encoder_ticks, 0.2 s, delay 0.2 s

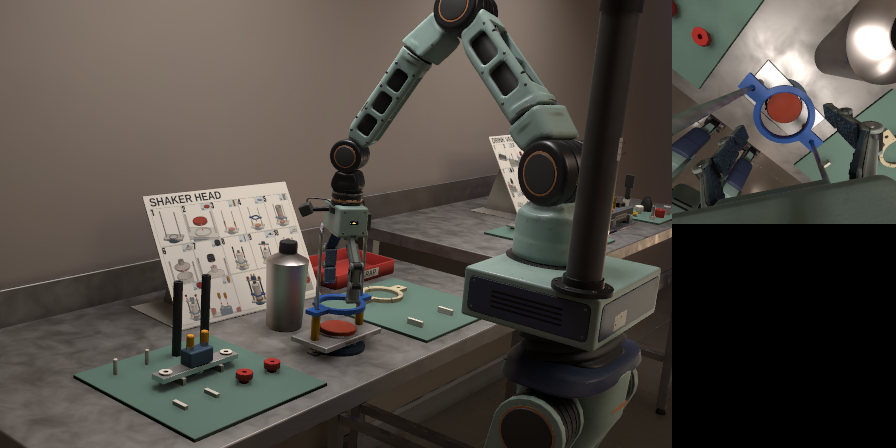R joints 18 41 20 113 -26 31 -39, 478 -13 115, 0 0 -100, 86 -52 0, 124. Torso joints 442. Base. Camera -506 1276 619, 60 -77 -22, -78 -63 7
2254,2512,2276,3332,1754,2396,1604,124,442,0,0,2048

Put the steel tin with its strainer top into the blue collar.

2308,2402,2344,3315,1824,2524,1545,124,442,0,0,2048
